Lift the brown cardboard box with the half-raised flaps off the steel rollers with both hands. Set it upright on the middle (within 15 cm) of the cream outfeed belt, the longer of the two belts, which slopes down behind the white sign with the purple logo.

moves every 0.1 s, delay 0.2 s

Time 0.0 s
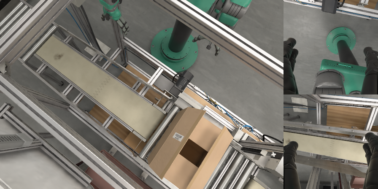C578 R465729396500600500587500451126t500425646i512574647m488574647e502642443 L594745373500600500413500549126t500575645i512426647m488426647e615636418

hold
R501493494497501500500 L502501494499502500500
R504482484492502500500 L504502485497504501500
R508470475487504500500 L505502475495507503500
R512462469483505499500 L507502465492509504500
R515455465479506497500 L508502457489511504500
R518450463476506497500 L509502451487512505500
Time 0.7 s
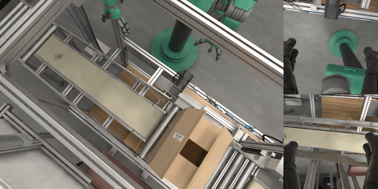C578 R467720387500599486585493448126t500425646i512574647m488574647e503639446 L595746365497600495417500556126t500575645i512426647m488426647e617636415

R521446463474506496500 L509502448486513506500
R523446464473506495500 L510503447485512505500
R525447465473506495500 L509503446483512505500
R527446467473505494500 L509503447482512505500
R530446469473505493500 L509503448482511504500
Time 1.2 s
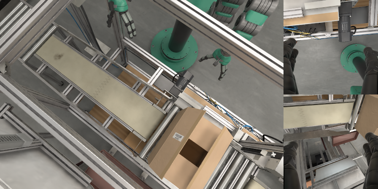C578 R478692367503584445577463448126t500425646i512574647m488574647e507631458 L600747338485596475431508572126t500575645i512426647m488426647e628639401

R531446471473504492500 L509503447481511504500
R535446474473503492500 L509504447480511503500
R539448477473503492500 L509504447479511503500
R544451480474503493500 L510504448477512503500
R550454486475502493500 L511505449475512502500
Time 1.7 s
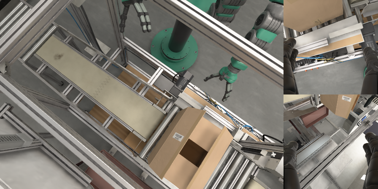C578 R495663350507549413566432468126t500425646i512574647m488574647e512629470 L605749309471583451446528579126t500575645i512426647m488426647e644648387

R555459491477501495500 L511505452474512501500
R560466496478500498500 L510506458474512500500
R564472501480499501500 L509504465473511499500e541550484
R568479504482499503500 L508504471473511498500e538553487
R569483507482499505500 L503501480475510500500e536554493
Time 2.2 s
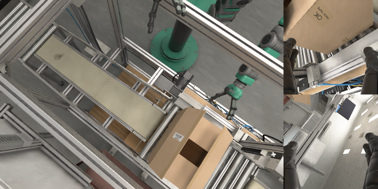C578 R523640345508508401559419498126t500425646i512574647m488574647e517631477 L611751283457556429463561571126t500575645i512426647m488426647e666669373

R571489508482498506500e499524486 L499501488478509502500e527547493
R571494509482497505500e499528477 L494497497485507507500e515529493
R572497510482496503500e506530470 L489496505495505512500e507514494
R571499510481495501500 L490496509504503514500e504502498
R571503510480494498500 L495498508511501512500e501495501
